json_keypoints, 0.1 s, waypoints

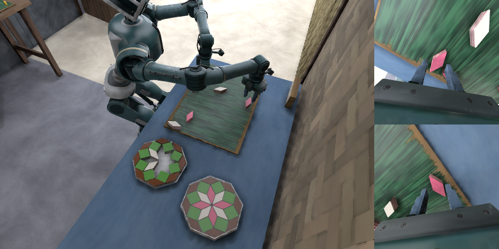R 601 -289 64, 0 0 -100, 61 -79 0, 41. L 384 -109 65, 0 0 -100, -8 -100 0, 41. Base. Camera 246 -1071 902, 3 60 -80, 100 -5 0
{"right": {"points": [601.0, -288.8, 184.1, 582.4, -265.3, 64.0, 619.7, -313.4, 64.3]}, "left": {"points": [383.6, -108.5, 184.8, 381.2, -139.0, 64.8, 386.2, -78.5, 64.7]}, "base": [0.0, 0.0, 0.000]}

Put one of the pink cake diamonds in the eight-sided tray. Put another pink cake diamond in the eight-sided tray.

{"right": {"points": [600.4, -289.1, 183.8, 581.8, -265.8, 63.6, 619.4, -313.6, 64.0]}, "left": {"points": [383.9, -109.0, 184.8, 381.6, -139.3, 64.8, 386.6, -78.8, 64.8]}, "base": [0.0, 0.0, -0.001]}
